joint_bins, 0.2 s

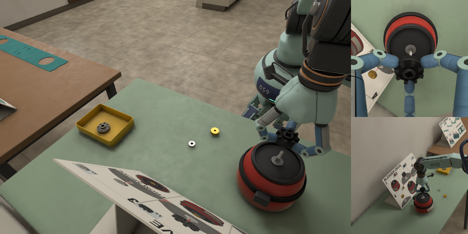R joints -33 27 73 -6 72 -109, 474 297 186, 0 0 -100, -80 61 0, 37, tips 0 -26 132, 23 14 132, -23 13 132. Torso joints 235. Camera 804 402 537, -37 -60 -71, -83 56 -4

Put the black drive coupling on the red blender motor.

127 130 132 128 122 129 39 128 128 128 128 128 128 128 128 128 128
